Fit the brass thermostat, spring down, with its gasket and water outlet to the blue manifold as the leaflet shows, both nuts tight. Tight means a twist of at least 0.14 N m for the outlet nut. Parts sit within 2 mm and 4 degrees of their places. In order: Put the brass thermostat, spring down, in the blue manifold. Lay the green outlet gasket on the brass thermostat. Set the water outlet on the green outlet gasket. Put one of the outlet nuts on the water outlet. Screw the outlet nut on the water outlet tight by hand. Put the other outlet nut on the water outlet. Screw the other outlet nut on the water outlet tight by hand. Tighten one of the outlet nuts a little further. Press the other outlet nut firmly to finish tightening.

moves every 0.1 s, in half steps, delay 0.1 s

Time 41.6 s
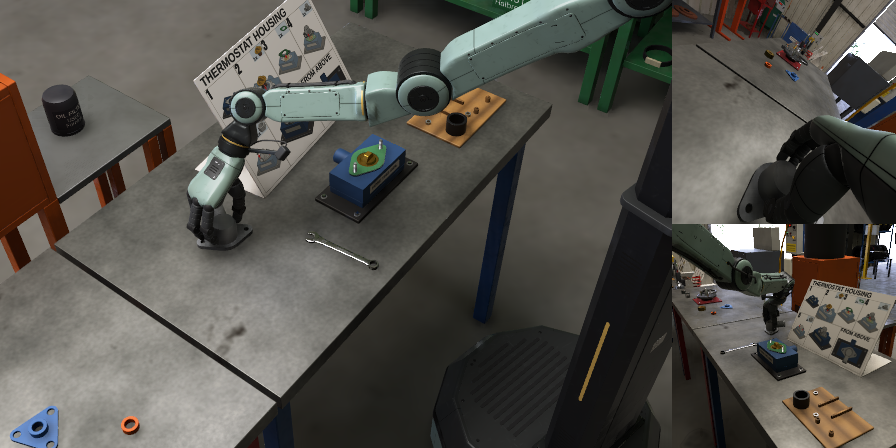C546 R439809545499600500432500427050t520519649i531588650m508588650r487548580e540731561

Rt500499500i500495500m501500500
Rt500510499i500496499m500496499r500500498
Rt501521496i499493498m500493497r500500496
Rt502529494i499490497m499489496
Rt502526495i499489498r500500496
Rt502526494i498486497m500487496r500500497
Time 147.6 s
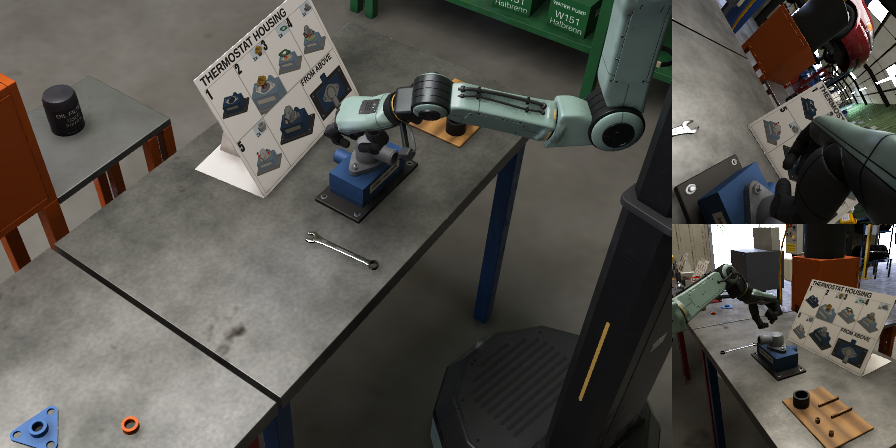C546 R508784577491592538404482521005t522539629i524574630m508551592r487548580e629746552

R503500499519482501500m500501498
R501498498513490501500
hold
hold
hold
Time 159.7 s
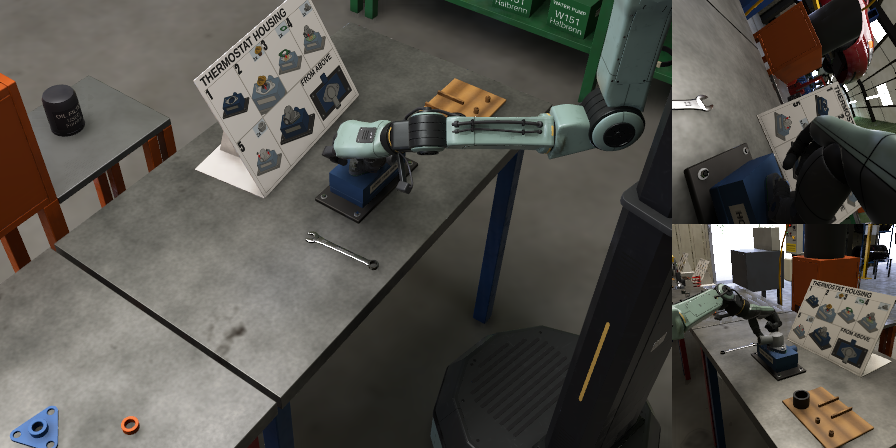C546 R506797578493587549404480521009t521535630i524574630m508552590r487548580e626746552

R475500503t501506497
R475502503499502502500t502508496
R475502503499504502500t503510495
R473502502t504512494
R475502503501502503500t504514494
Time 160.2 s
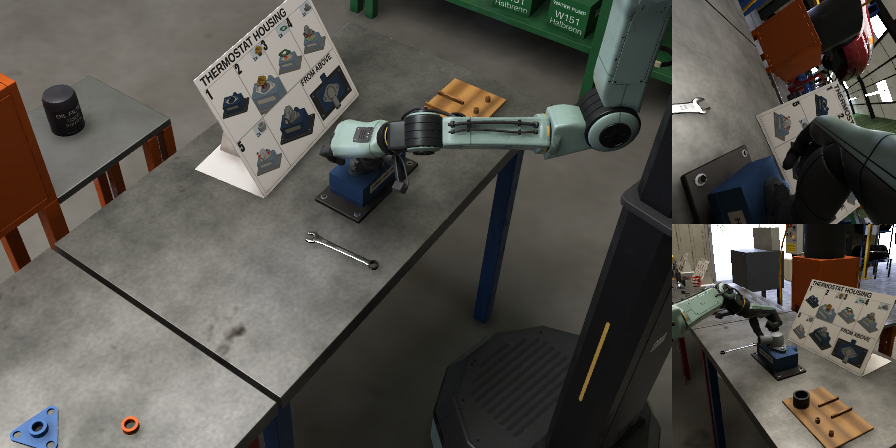C546 R505797578494587548405481523013t520531632i524574630m508552590r487548580e624746552

R475502503t505516493
Rt505517492
Rt506518491
Rt506520490
hold
R473500502t507520491
hold
R472500499t508520492
R471498497
Rt508521492
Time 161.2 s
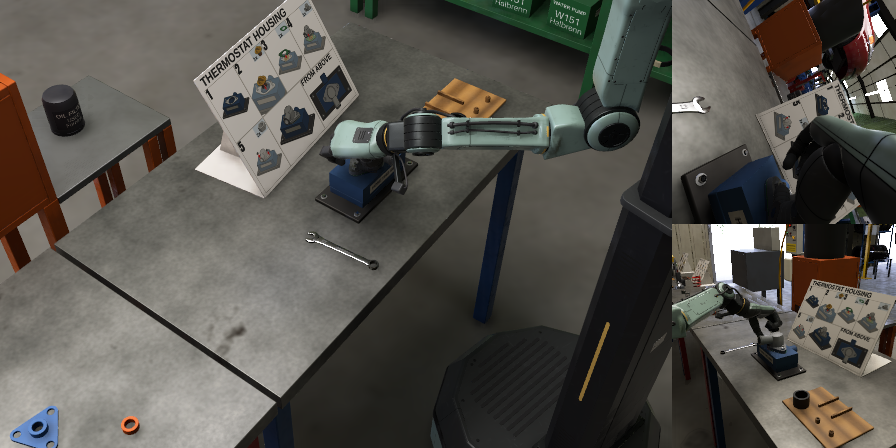C546 R505797578495587549405481523013t519531631i524574630m508552590r487548580e623746552

R471500497t509521492
hold
Rt510522492
hold
Rt511523492
hold
R473500498500498504500t512524491
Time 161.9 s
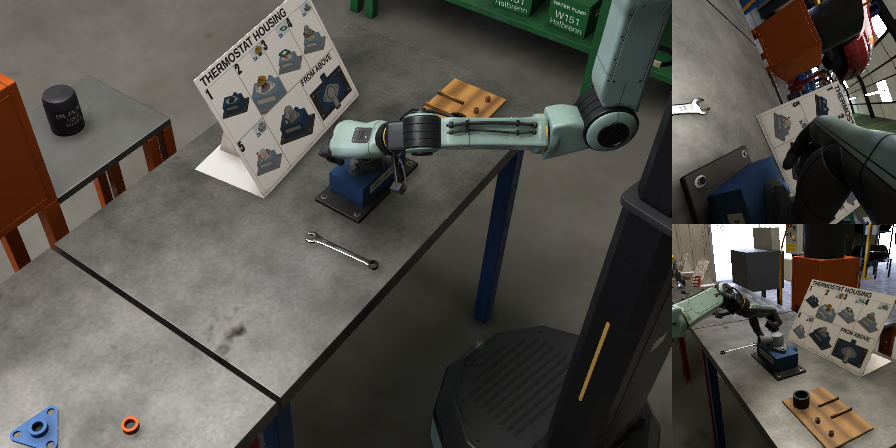C546 R505796578495587549405481523014t519530633i524574630m508552590r487548580e623746552

R474502496500496504500
R474502496
R472502495498498504500t512526490
R473500493t512526490
Rt513527490
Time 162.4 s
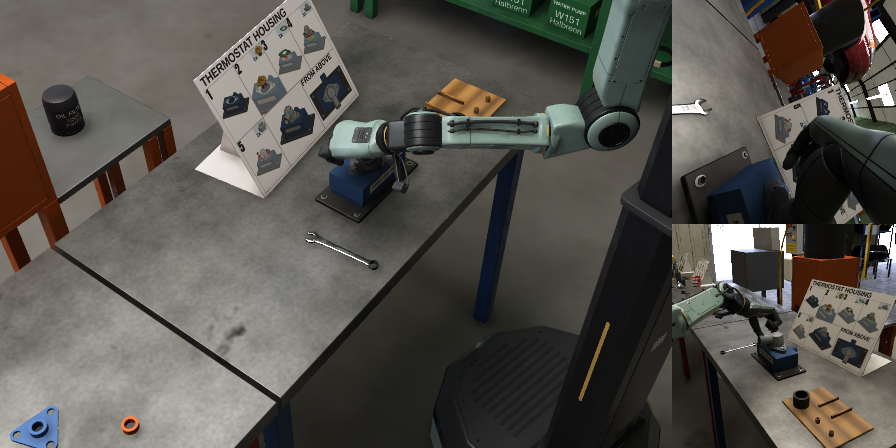C546 R504796577493587548404481520014t522530633i524574630m508552590r487548580e623746552

Rt509523491
R493504501500500500500t495494501
Rt491486504
Rt492487504
hold
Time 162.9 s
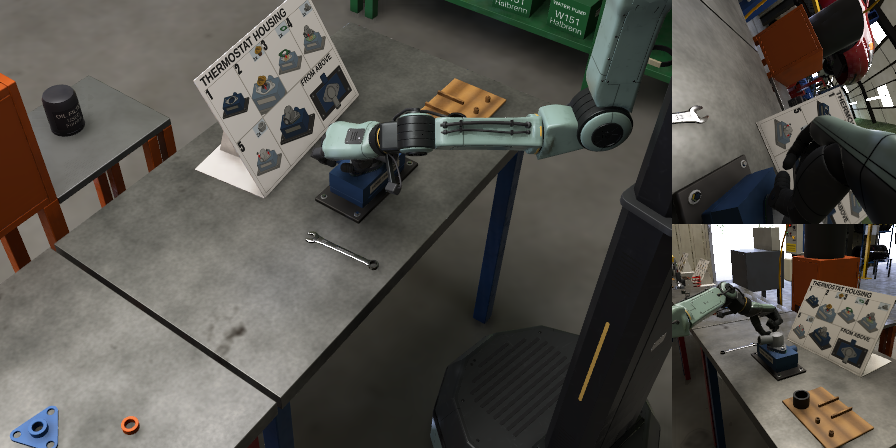C546 R501796577491587548404480520003t524541628i524574630m508552590r487548580e622746552

R498502499
R496504498
R498504499
hold
hold
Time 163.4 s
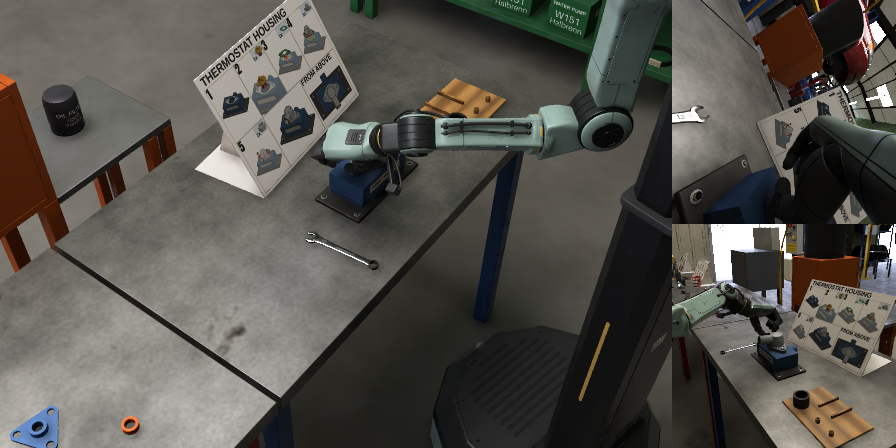C546 R501797577492587548404480520005t522539629i524574630m508552590r487548580e622746552

hold
hold
R499492497
R503484499
R507480499
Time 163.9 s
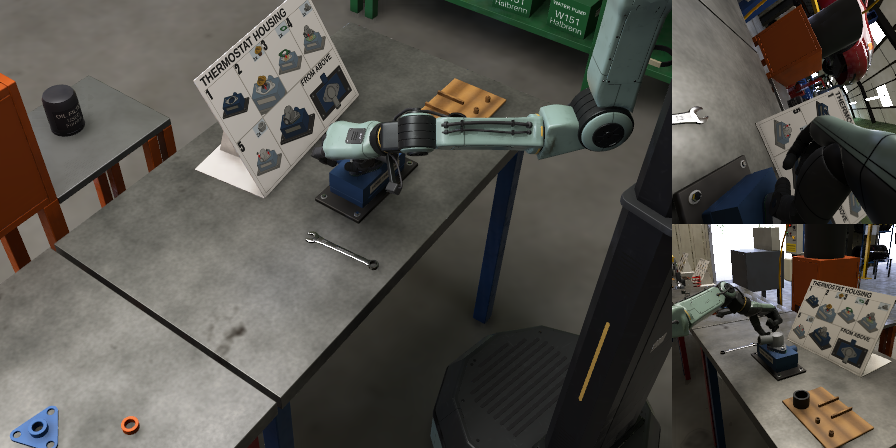C546 R501795577491587548404480520005t522539629i524574630m508552590r487548580e622746552

R509478499
R504472502
R501468503
R504460506
R514456514497498497500
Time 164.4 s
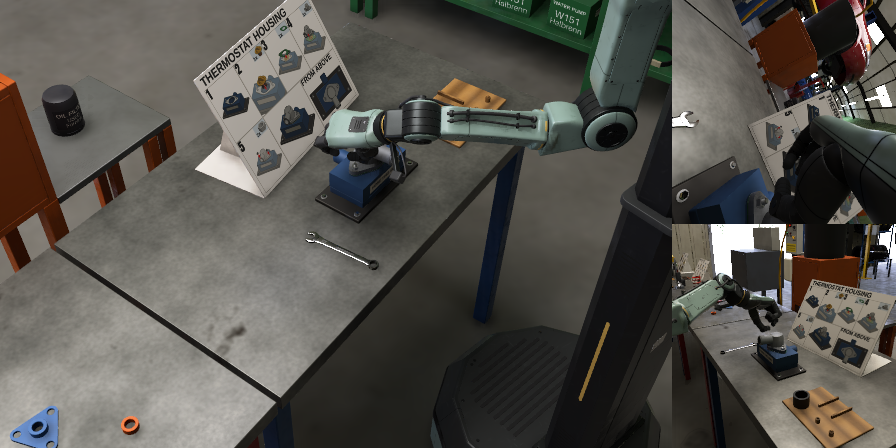C546 R503786577491587548404480520005t522539629i524574630m508552590r487548580e623746552

R524466525489494491500
R529480534480490485500
R532492537475488483500
R532498537473488482500
R533500540475486481500
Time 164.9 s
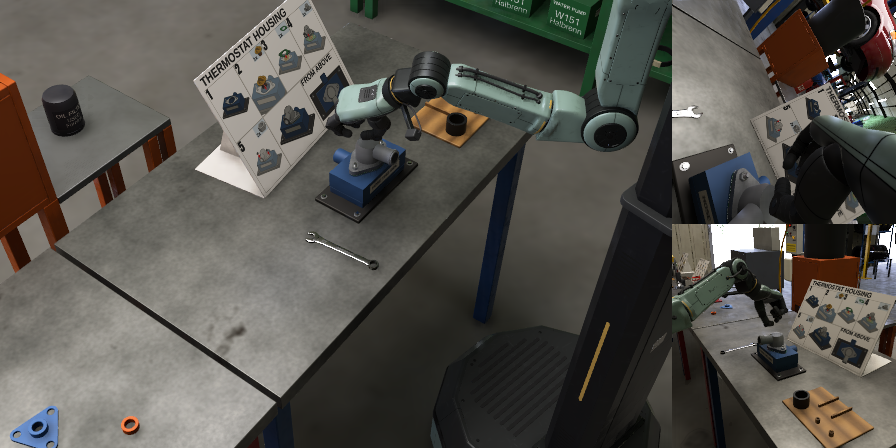C546 R510782584498595533401493514005t522539629i524574630m508552590r487548580e625746552

R533502540475486481500
R532502539475488483500
R532504539475488483500
R528516533475488481500
R522530526477488482500
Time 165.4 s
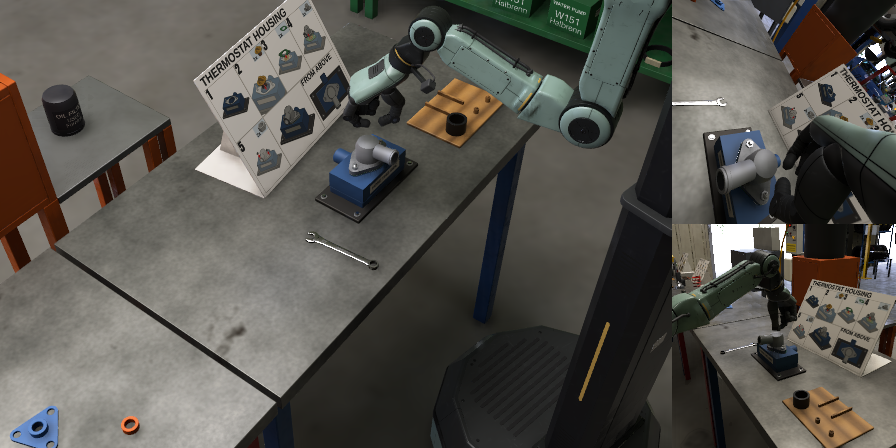C546 R520783594511599509401511500005t522539629i524574630m508552590r487548580e617746554

R514540514485492489500
R506546507495498496500
R504536502
R503520499
R501512498
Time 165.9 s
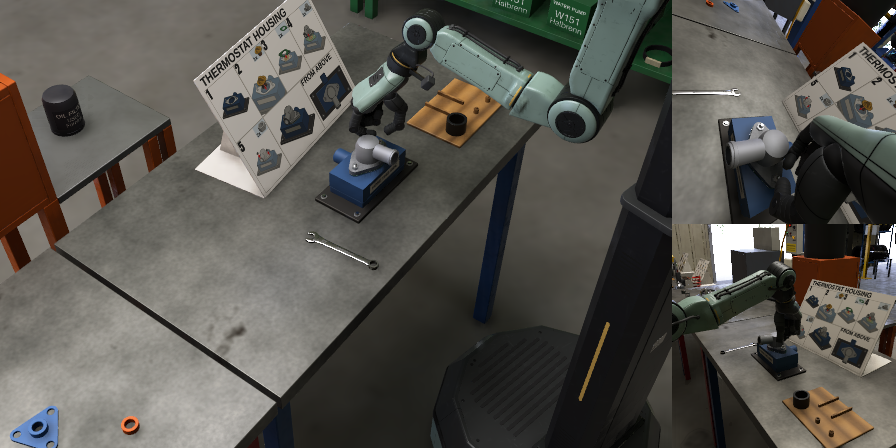C546 R523793597518598501402518494005t522539629i524574631m508552590r487548580e613745557

hold
R502502496
hold
hold
hold
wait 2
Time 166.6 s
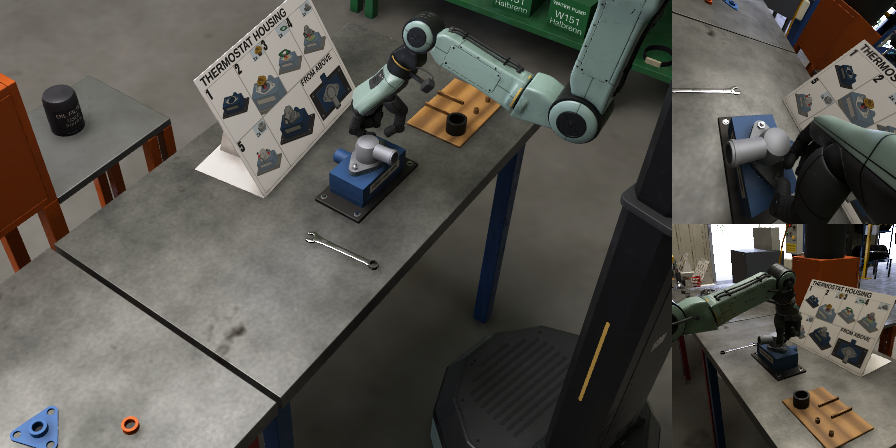C546 R523794597518598501402518494005t522539629i524575631m508552590r487548580e613745557

hold
hold
hold
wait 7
R503506499500502500500
R504512500502504501500
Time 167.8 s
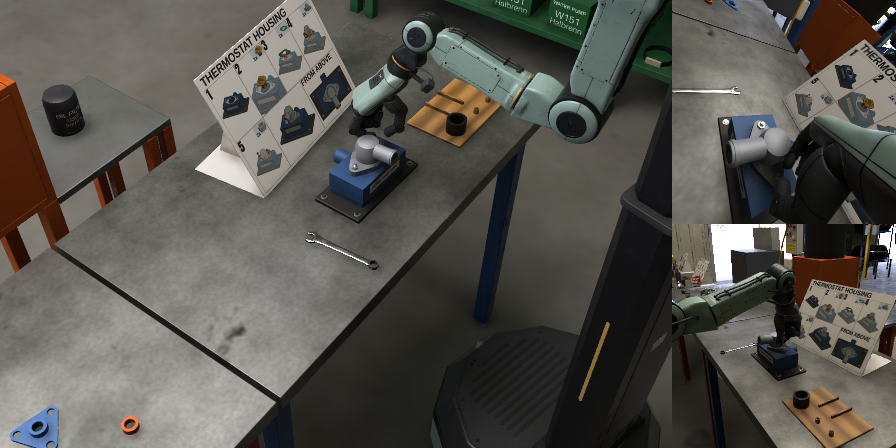C546 R523794596518598501402518495005t522539629i524574631m508552590r487548580e614745557

R504514502502504501500
R499512502499504502500
R499510502
R500508500502502501500
R506504500
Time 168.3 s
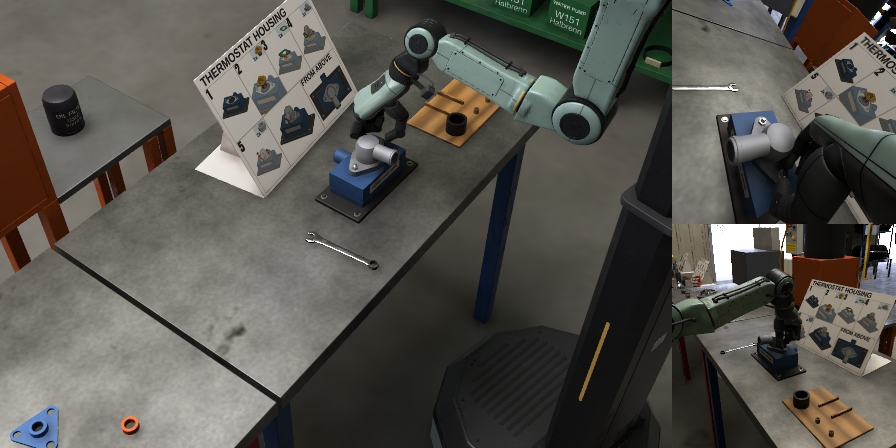C546 R523798597517598501402517498005t522539629i524574631m508552590r487548580e615746556

R513502499500500500500
R513502499
R515502500
R519504501
R521506502i501494498
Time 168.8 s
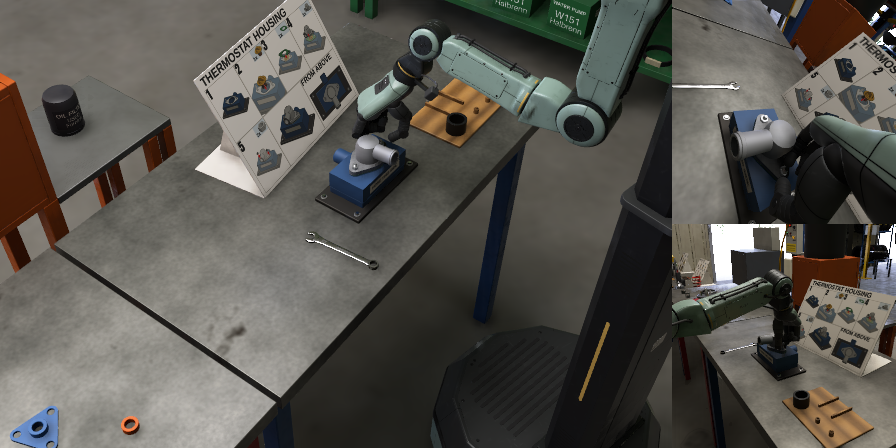C546 R526797597516599501401516498008t522539629i523580632m508552590r487548580e617746555

R521506502501502498500i501491498
R519506501i502489497
R519506501499502497500i502487496
Ri502485495
Ri502483495
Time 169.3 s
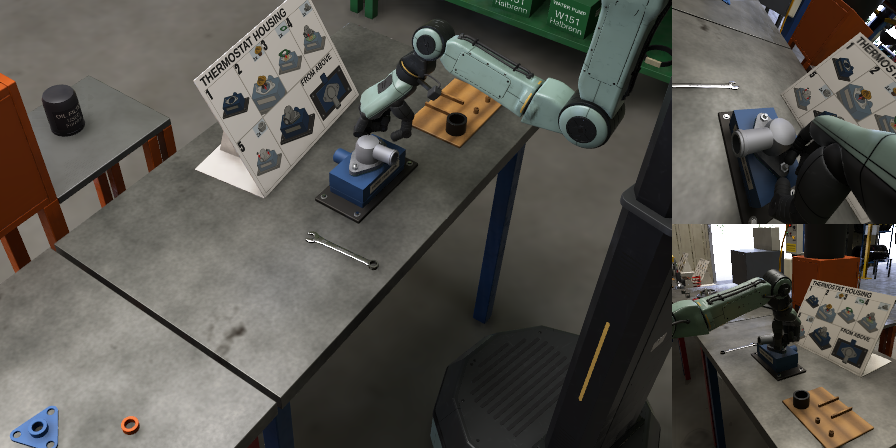C546 R526797597516599501401516500010t522539629i523583633m508552590r487548580e618746554

Ri503481494
Ri503480493
Ri504479492
R519508501i504478491
Ri504477490
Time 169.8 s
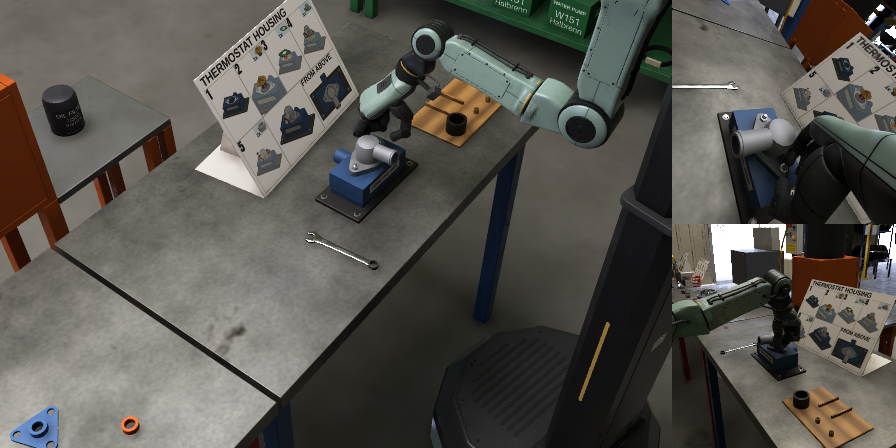C546 R526797597516599501401516500009t522539629i523581633m508552590r487548580e618746554

Ri504477490
Ri504476489
Ri504475488
Ri503475487
R526506500500504496500i505474487
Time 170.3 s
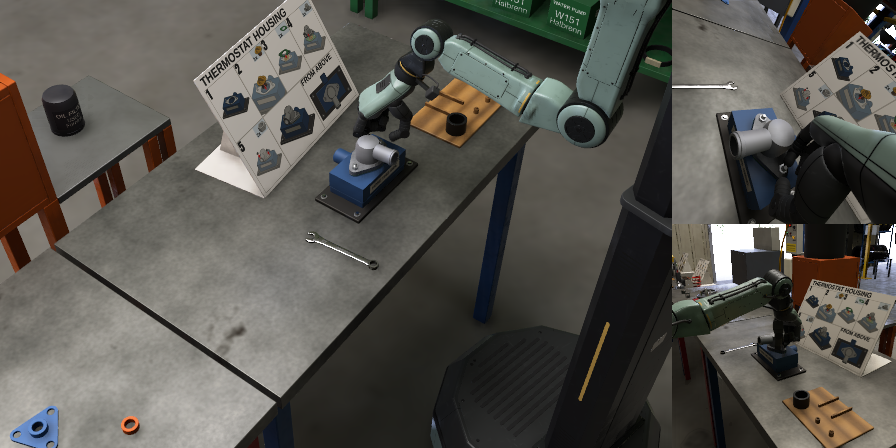C546 R525797597516599501401516500008t522539629i523579633m508552590r487548580e618746555

R529506497499514497500i505474486
R531508498501518498500i506473485
R532508496499520497500
R532508496499514497500i505474485
Ri506474484
